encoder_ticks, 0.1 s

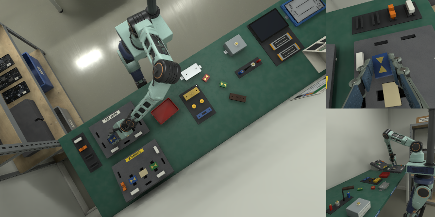R joints 5 60 -43 105 -49 2 -67, 416 -486 907, 3 -68 -73, -100 -5 1, 35. Torso joints 430. Base. Camera 544 -196 2123, -10 6 -99, 54 84 0
2107,2735,1559,3241,1486,2073,1287,35,430,0,0,2048

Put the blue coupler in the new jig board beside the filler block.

2134,2763,1574,3209,1498,2090,1303,24,430,0,0,2048
